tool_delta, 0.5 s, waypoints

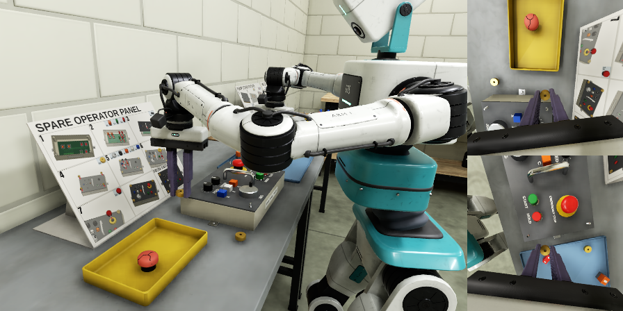R 138 307 1019, 0 100 -1, -74 1 68, 24. L -123 321 718, 0 100 0, -98 0 22, 24. Base. Camera 407, 1 30 96, 100 -3 0

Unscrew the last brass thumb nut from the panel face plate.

R465586536499499594476 L512500570500501559476 B500500500
